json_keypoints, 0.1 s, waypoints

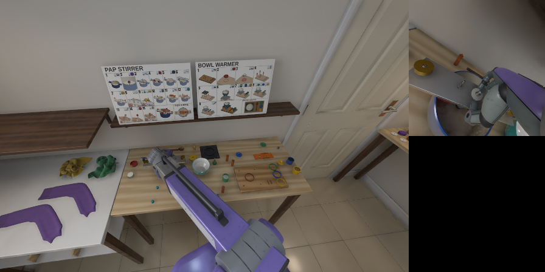R 695 96 89, 4 -2 -100, 87 -49 4, 12, tips 18 25 104, 18 70 105, 6 32 74, -8 29 67, -17 31 58. Base. Camera 31 136 892, 66 -31 -69, -43 -90 0
{"arm": {"points": [689.6, 98.2, 209.0, 680.6, 104.1, 88.4, 708.4, 88.6, 89.8], "thumb": [18.2, 24.6, 104.2], "index": [17.6, 70.4, 104.9], "middle": [6.4, 32.5, 73.8], "ring": [-7.8, 28.9, 66.7], "little": [-17.4, 30.7, 58.4]}, "base": [0.0, 0.0, 0.000]}

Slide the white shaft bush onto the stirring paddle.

{"arm": {"points": [689.7, 98.2, 210.5, 678.2, 105.5, 89.8, 711.0, 87.2, 91.5], "thumb": [17.7, 21.9, 104.2], "index": [17.1, 73.2, 104.8], "middle": [6.4, 35.5, 85.0], "ring": [-8.7, 30.8, 75.4], "little": [-17.4, 31.1, 67.8]}, "base": [0.5, 0.0, 0.000]}
